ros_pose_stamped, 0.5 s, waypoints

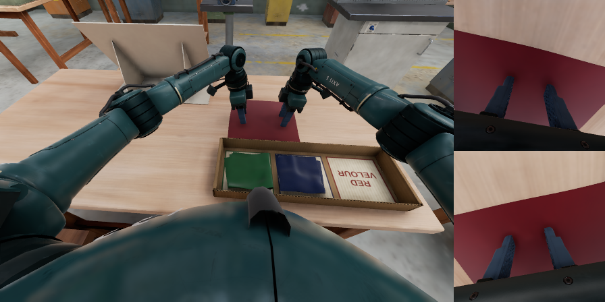R 617 -108 16, -1 10 -99, -100 -9 0, 44. L 602 40 20, 2 -22 -97, 100 9 0, 44. Base. Head 10 52. Camera 103 13 441, 61 11 -79, 17 -98 0
right_pose: {position: {x: 0.6173, y: -0.1076, z: 0.0159}, orientation: {x: -0.737, y: 0.674, z: 0.039, w: 0.033}}
right_gripper: {position: 0.0436}
left_pose: {position: {x: 0.6017, y: 0.0397, z: 0.0202}, orientation: {x: 0.671, y: 0.733, z: -0.077, w: 0.081}}
left_gripper: {position: 0.0445}
base: {forward: 0.0000, left: 0.0000, turn_left: 0.000}
head: {pan: 0.175, tilt: 0.907}

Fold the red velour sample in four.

right_pose: {position: {x: 0.6170, y: -0.1078, z: 0.0098}, orientation: {x: -0.737, y: 0.674, z: 0.039, w: 0.033}}
left_pose: {position: {x: 0.6017, y: 0.0385, z: 0.0145}, orientation: {x: 0.671, y: 0.733, z: -0.077, w: 0.082}}
base: {forward: 0.0000, left: 0.0001, turn_left: 0.000}
head: {pan: 0.173, tilt: 0.907}
